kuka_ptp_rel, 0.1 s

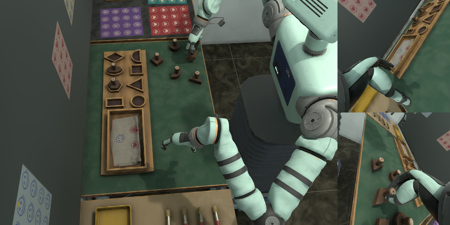R joints 23 112 -47 132 108 -17 -21, 352 -333 75, 0 -1 -100, 68 73 0, 15, tips 13 24 104, 19 52 105, 3 52 105. L joints 45 52 -28 129 79 -110 81, 473 173 137, 0 1 -100, -97 26 0, 81, tips 13 10 103, 18 -89 104, 3 -90 106. Torso joints 207. Base. Camera 581 623 1095, -7 -53 -85, -100 9 3

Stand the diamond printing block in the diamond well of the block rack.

R: PTP_REL {A1 0.74, A2 0.98, A3 1.12, A4 0.35, A5 0.47, A6 -0.94, A7 2.06}
R: GRIP(0.3)
